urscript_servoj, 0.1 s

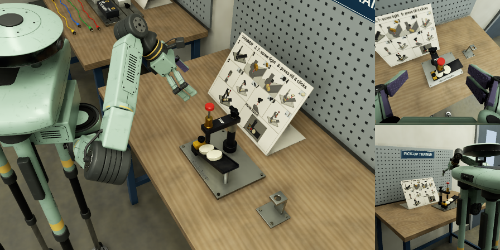R joints 70 119 -31 120 -70 102 67, 572 30 347, 64 0 -77, 0 -100 -1, 120. Torso joints 602. Base. Camera 469 -876 1037, 8 72 -69, 99 -10 1
servoj([1.2300, 2.0689, -0.5417, 2.0958, -1.2237, 1.7858, 1.1759])
rq_move(0)
set_torso([0.602])
set_base([0.000, 0.000, 0.0000])

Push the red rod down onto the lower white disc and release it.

halt
